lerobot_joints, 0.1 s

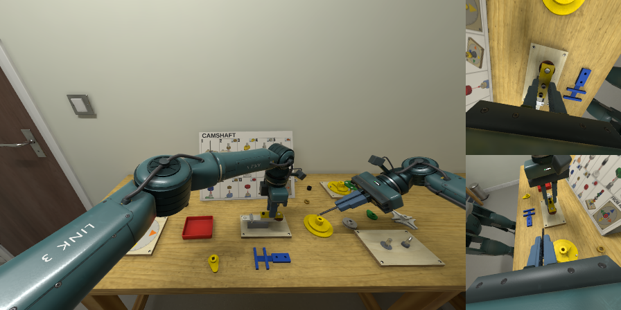R joints 59 70 -56 79 -46 86 -84, 460 -330 964, -1 82 -58, 100 0 -1, 4. L joints 93 -18 -103 43 -77 83 -29, 501 -136 902, -1 0 -100, -100 0 1, 20. Torso joints 355. Base. Camera 121 -1 1312, 89 -1 -46, -1 -100 0
{"right_j1.pos": 58.7, "right_j2.pos": 69.7, "right_j3.pos": -56.0, "right_j4.pos": 79.4, "right_j5.pos": -46.4, "right_j6.pos": 86.5, "right_j7.pos": -84.2, "right_grip.pos": 4, "left_j1.pos": 93.4, "left_j2.pos": -18.2, "left_j3.pos": -102.8, "left_j4.pos": 43.4, "left_j5.pos": -77.4, "left_j6.pos": 83.2, "left_j7.pos": -29.4, "left_grip.pos": 18, "t1.pos": 354.9, "forward.pos": 0.0, "left.pos": 0.0, "turn_left.pos": 0.0}

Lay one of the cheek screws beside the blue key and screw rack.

{"right_j1.pos": 58.7, "right_j2.pos": 69.7, "right_j3.pos": -56.0, "right_j4.pos": 79.5, "right_j5.pos": -46.4, "right_j6.pos": 86.5, "right_j7.pos": -84.2, "right_grip.pos": 0, "left_j1.pos": 93.4, "left_j2.pos": -18.2, "left_j3.pos": -102.8, "left_j4.pos": 43.4, "left_j5.pos": -77.4, "left_j6.pos": 83.2, "left_j7.pos": -29.4, "left_grip.pos": 18, "t1.pos": 354.9, "forward.pos": -0.2, "left.pos": 0.0, "turn_left.pos": 0.0}
